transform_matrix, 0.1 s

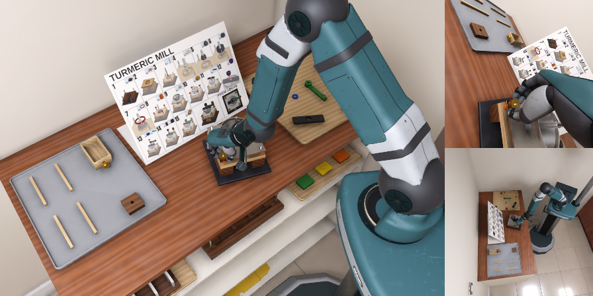R 363 -341 102, -10 -14 -99, 81 -59 0, 19, tips 15 29 124, 24 63 126, 6 63 126. Base. Camera 430 361 1029, -6 -62 -78, -99 11 -1
matrix: 0.582 0.807 -0.101 0.363 0.795 -0.591 -0.140 -0.341 -0.172 0.001 -0.985 0.102; gripper: 0.019; thumb: 0.015 0.029 0.124; index: 0.024 0.063 0.126; middle: 0.006 0.063 0.126
base: 0.000 0.000 0.000

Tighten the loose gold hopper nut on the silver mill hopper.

matrix: 0.582 0.807 -0.100 0.362 0.795 -0.590 -0.139 -0.341 -0.172 0.001 -0.985 0.102; gripper: 0.002; thumb: 0.017 0.045 0.119; index: 0.022 0.053 0.123; middle: 0.006 0.055 0.122
